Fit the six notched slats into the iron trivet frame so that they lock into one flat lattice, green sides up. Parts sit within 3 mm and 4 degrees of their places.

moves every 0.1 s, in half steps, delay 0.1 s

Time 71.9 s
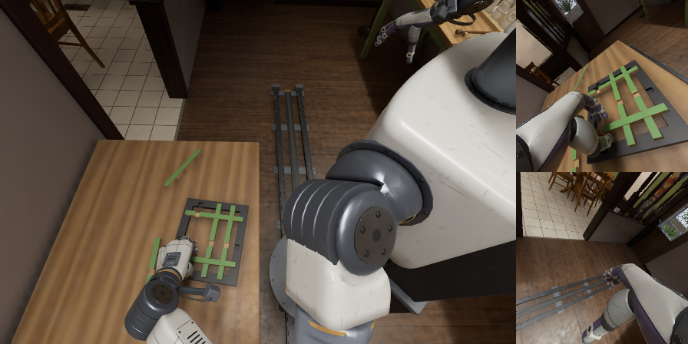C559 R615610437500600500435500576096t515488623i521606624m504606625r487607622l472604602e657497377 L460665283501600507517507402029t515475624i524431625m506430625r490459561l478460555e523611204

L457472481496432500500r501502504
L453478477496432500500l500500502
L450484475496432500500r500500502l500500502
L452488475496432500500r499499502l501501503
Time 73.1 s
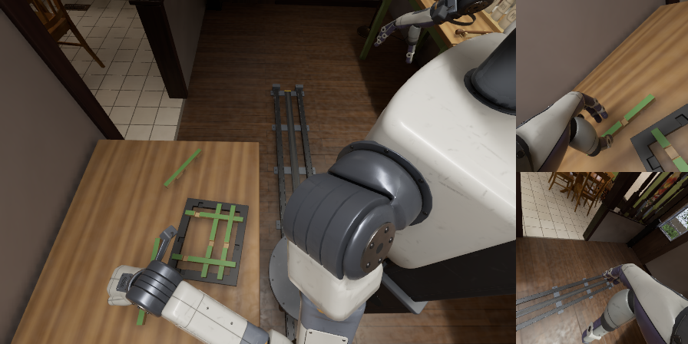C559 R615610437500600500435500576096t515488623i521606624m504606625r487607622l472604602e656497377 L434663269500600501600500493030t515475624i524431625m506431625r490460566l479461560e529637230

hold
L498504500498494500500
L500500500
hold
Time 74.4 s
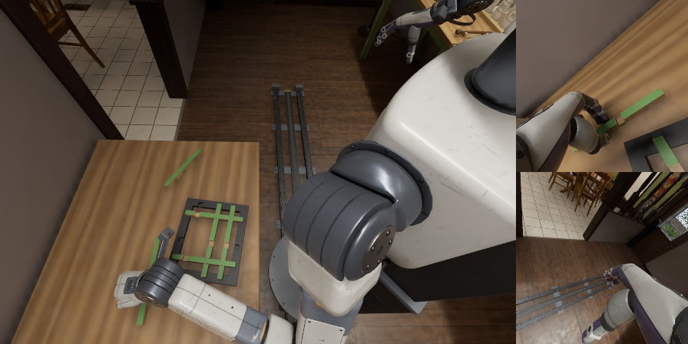C559 R615610437500600500435500576096t515488623i521606624m504606625r487607622l472604602e656497377 L433674269500600500600500500017t515468624i524436625m506436625r490460566l478461560e532639235

Lt500499500i500501500m500501500r500499500l501500500
Lt501492498i499505499m500505499r500500498l501500499
Lt502483494i499509497m500509497r500500497l501500497
Lt502478491i499511496m500511495l501500497
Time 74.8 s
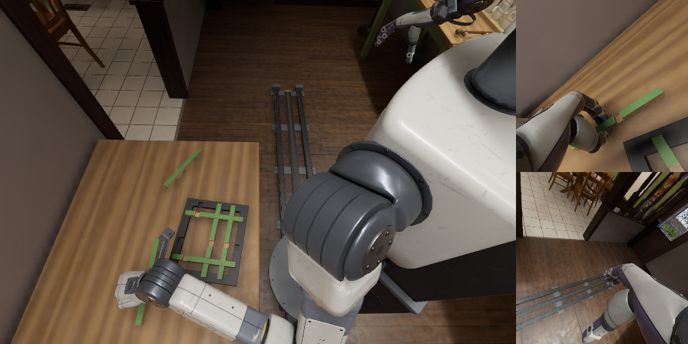C559 R615610437500600500435500576096t515488623i521606624m504606625r487607622l472604602e656497377 L433675269500600500600500500010t516464623i523439625m506439624r490460565l479461558e532639235

Lt502478491i499512496m499512495r500500497l501500497
Li498512496r500500497l500500498
Ll500500498
L500496500r500499497l500500498
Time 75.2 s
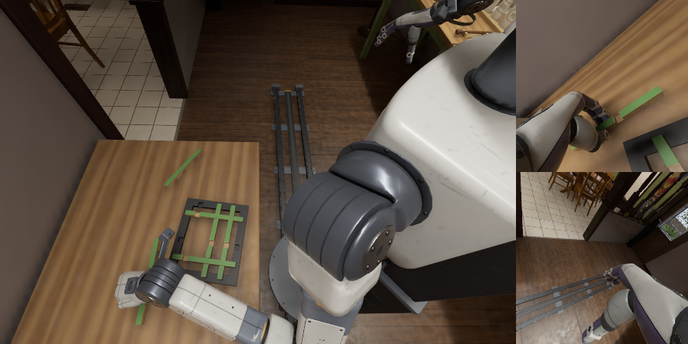C559 R615610437500600500435500576096t515488623i521606624m504606625r487607622l472604602e656497377 L433675269500600500600500500008t516463623i523440625m506440624r490460560l479461555e532639235

L500488500
L498474500r500499498l500499498
L498462500
L498450500r500499498
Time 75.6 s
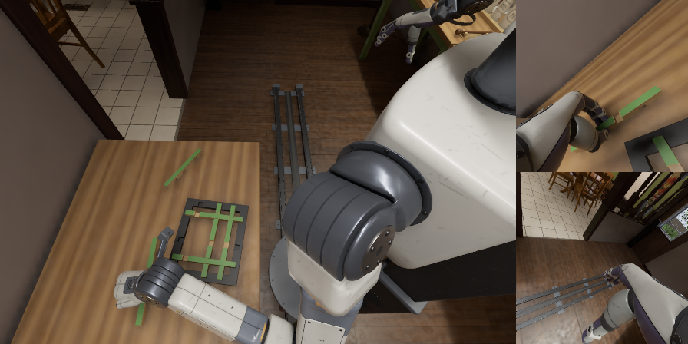C559 R615610437500600500435500576096t515488623i521606624m504606625r487607622l472604602e656497377 L433671269500600500600500500008t516463623i523440625m505440624r490459558l479460552e531639234

L498454500
L498474500l500499499
Lr499499499
hold
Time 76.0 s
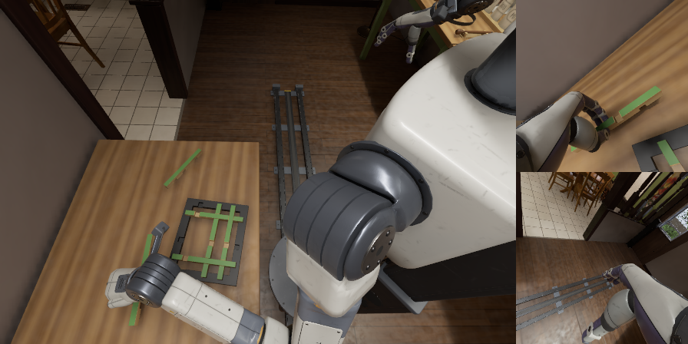C559 R615610437500600500435500576096t515488623i521606624m504606625r487607622l472604602e656497377 L433664269500600500600500500008t516463623i523440625m505440624r490458556l478459551e528639234

hold
L502474502
L502448502
L502428500
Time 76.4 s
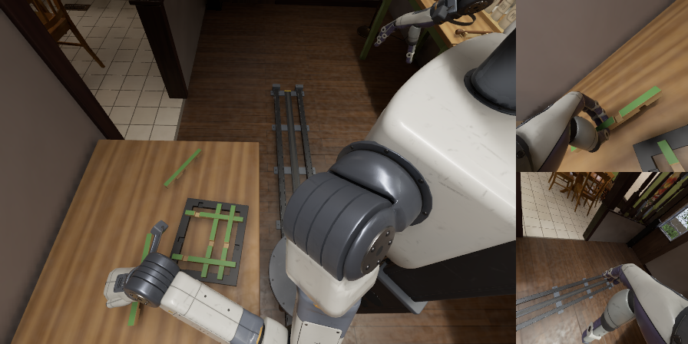C559 R615610437500600500435500576096t515488623i521606624m504606625r487607622l472604602e656497377 L433661269500600500600500500008t516463623i523440625m505440624r490457556l478459551e528638233

L502426498
L500434498
L498450500
L498472500
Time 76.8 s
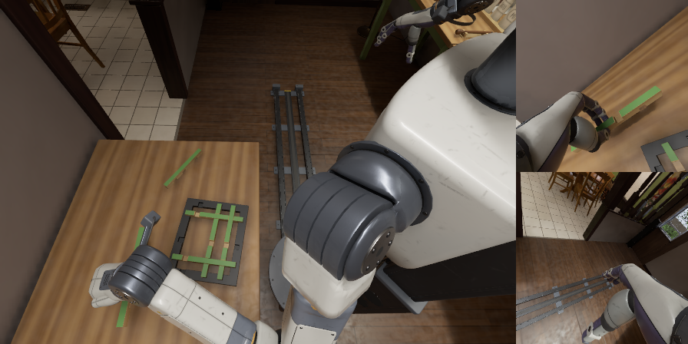C559 R615610437500600500435500576096t515488623i521606624m504606625r487607622l472604602e656497377 L433646269500600500600500500008t516463623i523440625m505440624r490457556l478459551e520637231

hold
hold
hold
L500500502
L498500508500504500500
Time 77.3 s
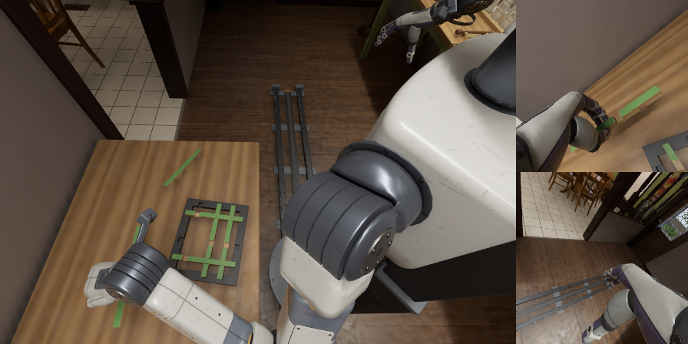C559 R615610437500600500435500576096t515488623i521606624m504606625r487607622l472604602e656497377 L433645269500600500600500500008t516463623i523440625m505440624r490457556l478459551e519637231

L499500520500508500500
L498500534500514500500t501478490
L499500548500520500500
L500500564502528500500
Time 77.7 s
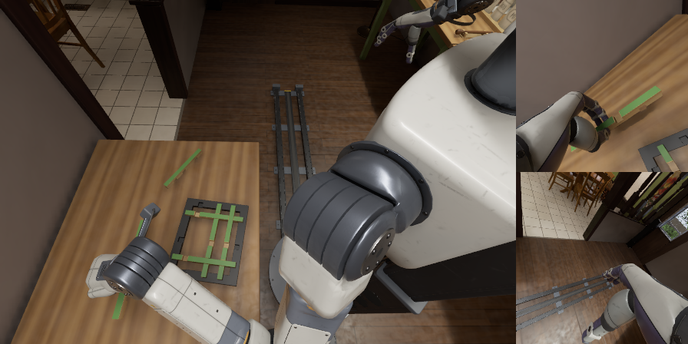C559 R615610437500600500435500576096t515488623i521606624m504606625r487607622l472604602e656497377 L433645275500600500600500491008t515463623i523440625m505440624r490457556l478459551e516637232

L501496578502536500500e467504518
L503494592500542500500e457506527
L508492604500548498500e450504529
L515488615500556498500e440500532
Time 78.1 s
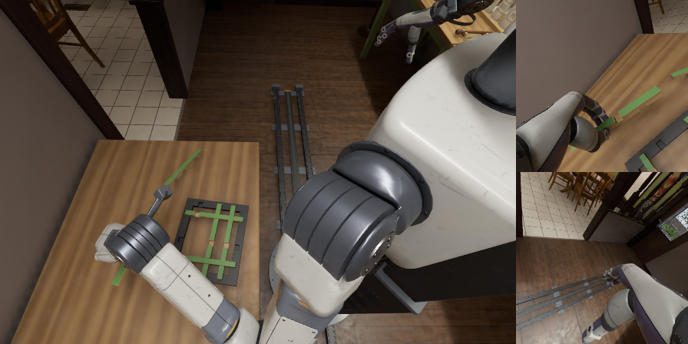C559 R615610437500600500435500576096t515488623i521606624m504606625r487607622l472604602e656497377 L433644293501600500593499464008t515463623i523440625m505440624r490457556l478459551e508637236

L521482625502564498500e432496536
L530478628502570500500e428494540
L538476628502574498500e425488545
L548476625502580498500e423484549
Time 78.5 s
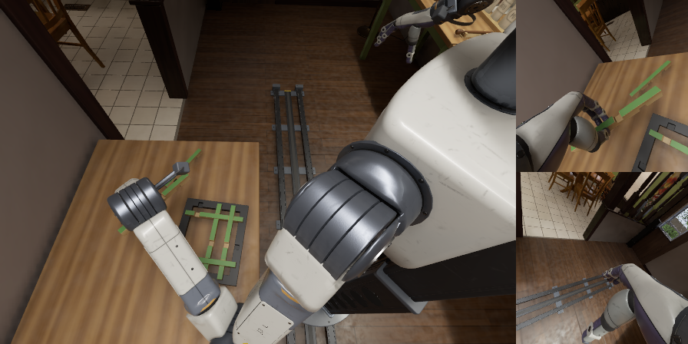C559 R615610437500600500435500576096t515488623i521606624m504606625r487607622l472604602e656497377 L439640318501600499566498425008t515463623i523440625m505440624r490457556l478459551e493636244

L555474619500582498500e423478551
L563476608500586498500e423472551
L566478598500590498500e423464549
L569482586502594498500e425456545
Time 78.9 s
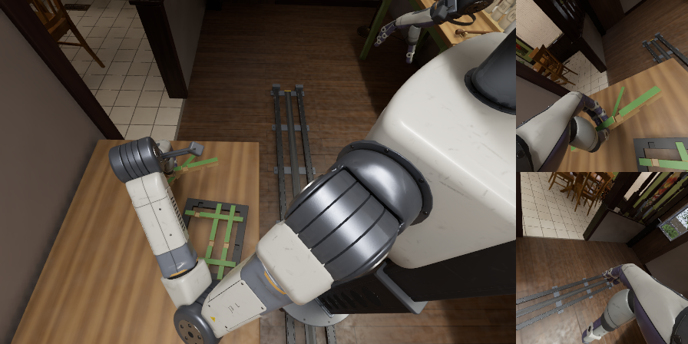C559 R615610437500600500435500576096t515488623i521606624m504606625r487607622l472604602e657497377 L451636341501600497513497401008t515463622i523440625m505440624r490457556l478459551e477630255

L566488566502594498500e428450538
L561496546500592498500e434444530
L554504529500588498500e437440524
L543510513500582498500e443436515
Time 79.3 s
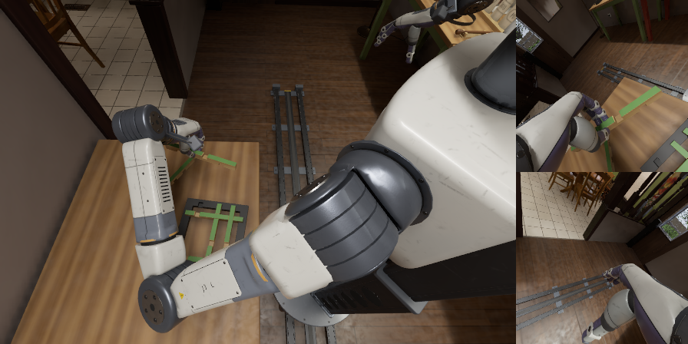C559 R615610437500600500435500576096t515488623i521606624m504606625r487607622l472604602e657497377 L462634350499600496458496410008t515463622i523440625m505440624r490457556l478459551e466622260

L532514498500578498500e446434509
L521516485498572498500t500479492e452432505
L510520473498566498500e458432498
L502520464500560498500e464432494
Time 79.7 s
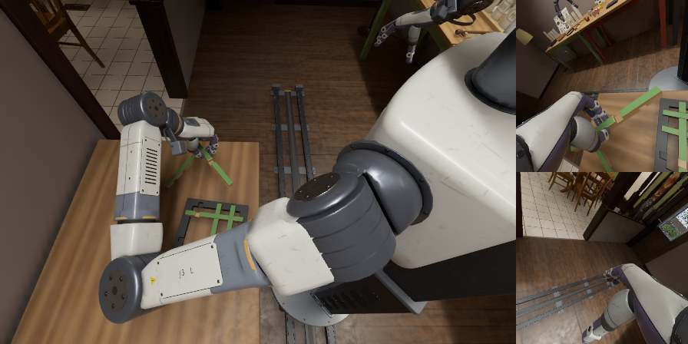C559 R615610437500600500435500576096t515488623i521606624m504606625r487607622l472604602e657497377 L468638349497600495415495448008t515463623i523440625m505440624r490457556l478459551e454606263

L496520458500554498500e467434490
L489518451498550500500e471434488
L485516447498544500500e477436483
L481514443498538500500t502478490e483438479
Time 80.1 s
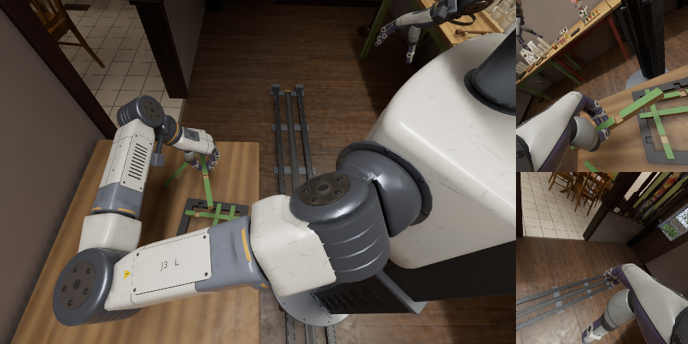C559 R615610437500600500435500576096t515488623i521606624m504606625r487607622l472604602e656497377 L466642339495600496402495481008t514463623i523440625m505440624r490457556l478459551e448593260

L480512441498534500500e486440475
L480510441500530500500e490444473
L480508441500524500500e494448470
L481506443498518502500e498454470
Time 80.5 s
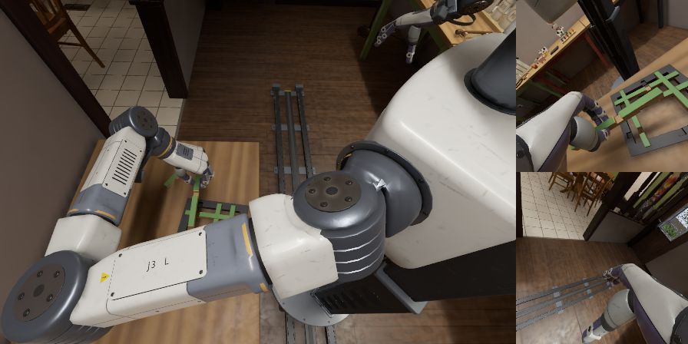C559 R615610437500600500435500576096t515488623i521606624m504606625r487607622l472604602e656497377 L462644328494600497400494502008t515463623i523440625m505440624r490457556l478459551e446581255

L483506445498516502500e500458472
L487504449498514500500e502462472
L489502453498510500500e504466472
L492502458500506500500e505470476
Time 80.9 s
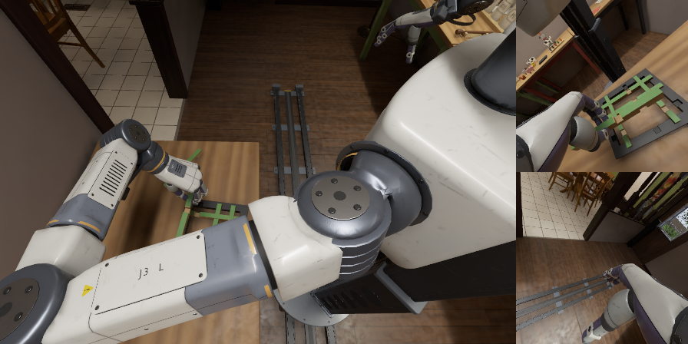C559 R615610437500600500435500576096t515488623i521606624m504606625r487607622l472604602e657497377 L459645317493600497401494512008t515463623i523440625m505440624r490457556l478459551e446573249

L494502462500504502500e507476476
L496502466498504502500e507482478
L496500472e505484484
L497502476e505486484
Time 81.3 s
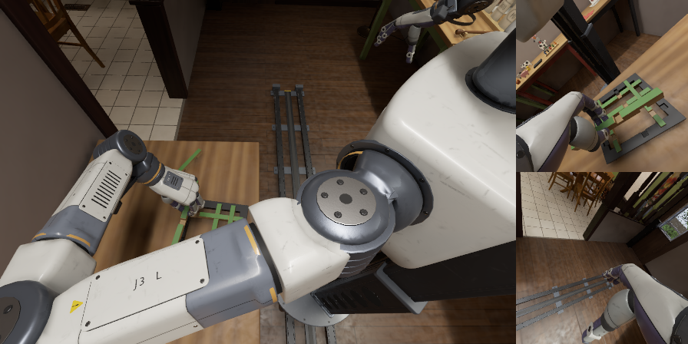C559 R615610437500600500435500576096t515488623i521606624m504606625r487607622l472604602e657497377 L458645310492600496401493515008t515463623i523440625m505440624r490457556l478459551e447569244

L499500482e503490488
L499500486500502500500e504492492
L500500492
L500500496
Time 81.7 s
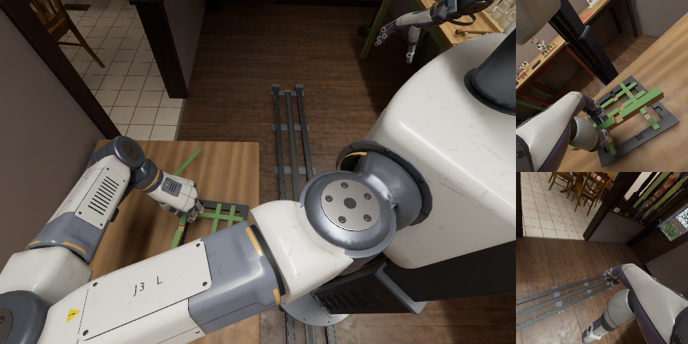C559 R615610437500600500435500576096t515488623i521606624m504606625r487607622l472604602e657497377 L458645307492600497401493515008t515463623i523440625m505440624r490457556l478459551e448567242

hold
hold
hold
L498526500
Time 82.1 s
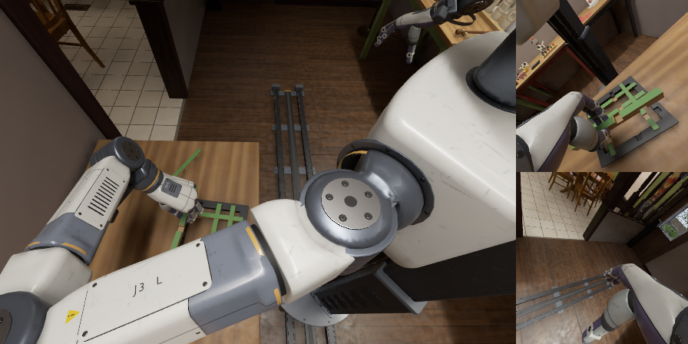C559 R615610437500600500435500576096t515488623i521606624m504606625r487607622l472604602e657497377 L458646307492600496401492515008t515463623i523440625m505440624r490457556l478459551e448567242

L498554500
L502574498
L502576498i499511496m500512494
L502568498
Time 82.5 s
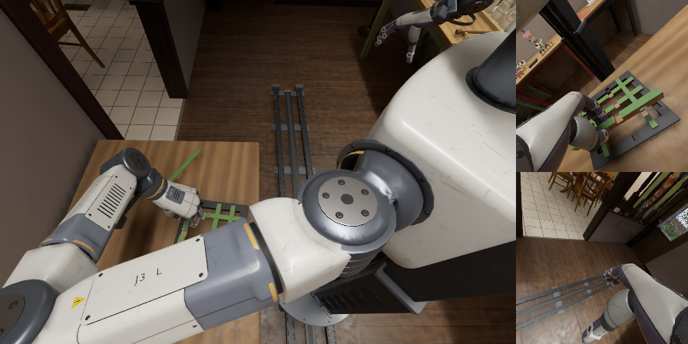C559 R615610437500600500435500576096t515488623i521606624m504606625r487607622l472604602e657497377 L458658307492600496401493516008t515463623i523440625m505440624r490457556l478459551e447571246

L502552500e493512520
L502526500
hold
L500500500
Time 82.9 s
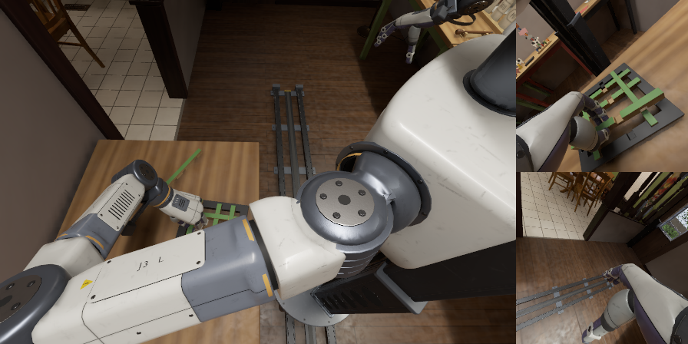C559 R615610437500600500435500576096t515488623i521606624m504606625r487607622l472604602e656497377 L458665307492600496401493516008t515463623i523440625m506440624r490457556l478459551e446573249

hold
hold
L498500500500496498500
L496500500500490498500
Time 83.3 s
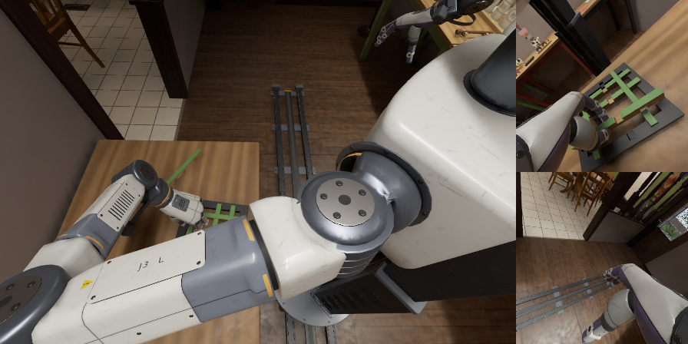C559 R615610437500600500435500576096t515488623i521606624m504606625r487607622l472604602e656497377 L458665307492600496401493515008t515463623i523440625m506440624r490457556l478459551e446573249

L496502500502490498500
L498506500
L498508500
L500508500
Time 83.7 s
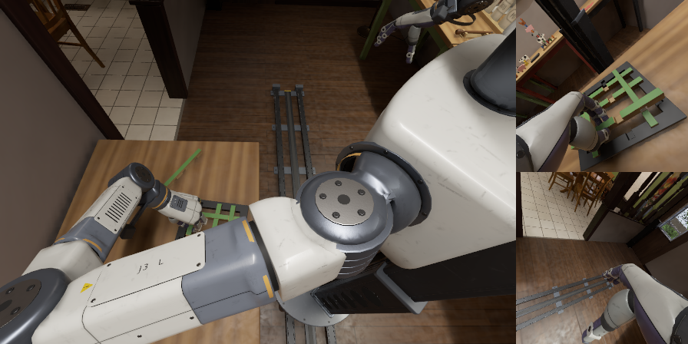C559 R615610437500600500435500576096t515488623i521606624m504606625r487607622l472604602e656497377 L457666307493600497401494510008t515463623i523440625m506440624r490457556l478459551e446573248

L500506502
L500506502t503478490
L500506502
L500508500502500500500
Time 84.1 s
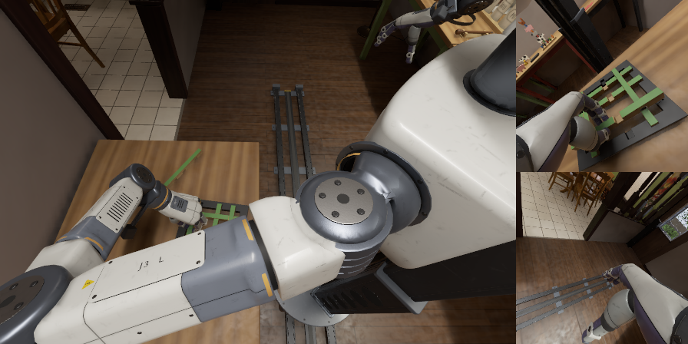C559 R615610437500600500435500576096t515488623i521606624m504606625r487607622l472604602e656497377 L457668307493600497401494510008t515463623i523440625m506440624r490457556l478459551e446574249

L500510500504500500500
L500510498504500500500
L500508496504500500500
L500506496
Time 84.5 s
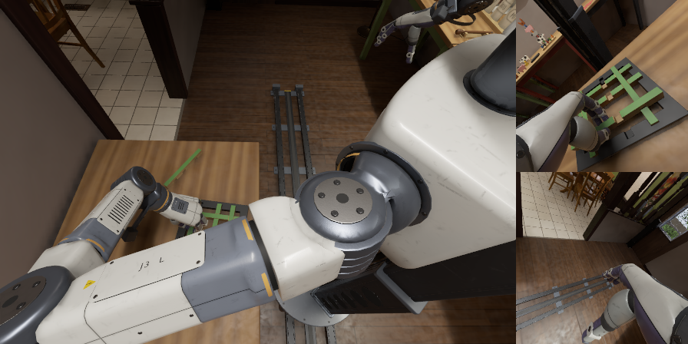C559 R615610437500600500435500576096t515488623i521606624m504606625r487607622l472604602e656497377 L457669307494600499401494510008t515463623i523440625m506440624r490457556l478459551e446574249

L502504496500500498500
L504502498498500494500
L504502498497500490500
L504502498499500486500
